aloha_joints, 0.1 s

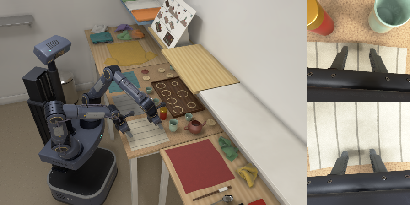R joints -28 16 6 108 -24 43 10, 433 -17 831, 34 25 -91, 58 -81 0, 46. L joints -30 40 -8 72 -38 66 71, 599 103 832, 34 24 -91, 58 -81 0, 46. Torso joints 280. Base. Camera 824 -1004 1993, -18 74 -65, 96 27 3
[-0.519, 0.707, -0.144, 1.255, -0.657, 1.154, 1.236, 0.42, -0.490, 0.286, 0.100, 1.892, -0.422, 0.755, 0.176, 0.41, 0.280, 0.000, 0.000, 0.000]

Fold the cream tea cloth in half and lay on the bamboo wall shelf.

[-0.514, 0.715, -0.148, 1.274, -0.661, 1.128, 1.246, 0.42, -0.489, 0.297, 0.094, 1.913, -0.434, 0.724, 0.188, 0.41, 0.280, 0.000, 0.000, 0.000]
